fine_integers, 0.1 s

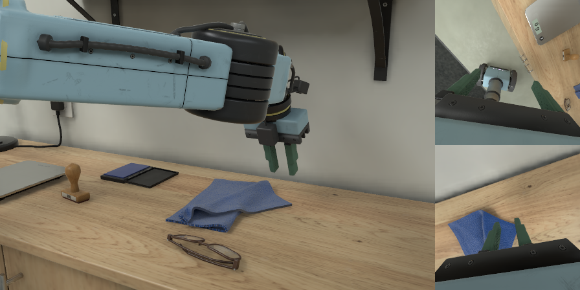R 414 -745 872, 22 -27 -94, -76 -65 1, 30. L 485 -47 1072, 0 0 -100, 0 -100 0, 110. Camera -372 -402 1142, 93 -25 -26, -26 -96 -2
41442,-74461,87226,26817,-12318,4710,3017,48454,-4660,107212,31414,12,4,11000

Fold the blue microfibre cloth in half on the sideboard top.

41385,-74375,87155,26816,-12311,4692,3017,48443,-4661,107208,31415,10,2,11000
